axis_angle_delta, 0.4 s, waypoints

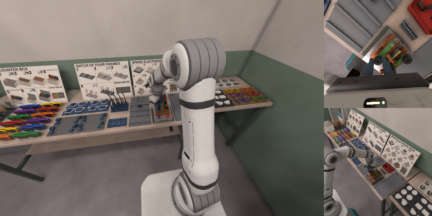R 537 74 93, 0 0 -100, 72 -69 0, 24. Base. Camera 5 136 616, 70 -12 -70, -17 -99 0

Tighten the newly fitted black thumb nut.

position: -0.1 0.0 0.0; rotation: 0.00 0.01 -1.00 22.5; gripper: 3.9
